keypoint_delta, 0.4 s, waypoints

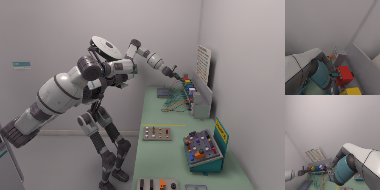R -78 237 879, 17 47 86, 98 -16 -11, 9, tips 21 37 153, 23 79 155, 9 54 92. L 421 618 1812, 76 65 -8, -2 -10 -99, 10, tips 21 -37 153, 23 -80 155, 9 -55 82. Base. Camera 786, -1 40 92, 100 4 0

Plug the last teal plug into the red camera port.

R499500500497501501505500500t500500500i500501500m500500500 L488490502500500504500500496t501499500i500500500m499500509 B500500500
